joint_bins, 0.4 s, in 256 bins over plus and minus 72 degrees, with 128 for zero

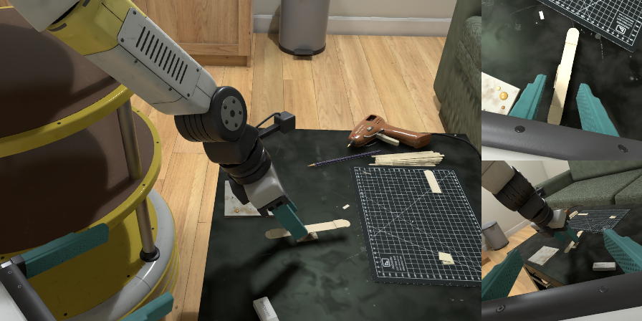R joints 30 94 10 64 47 78 32, 579 -64 201, -6 99 -16, 99 4 -12, 110. L joints -36 104 -43 97 150 12 132, 551 247 50, 24 44 -87, 88 -48 0, 44. Camera 916 -197 618, -59 53 -61, 67 74 0

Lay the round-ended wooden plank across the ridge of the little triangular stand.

128 128 128 128 128 128 128 255 122 113 126 146 123 131 126 101
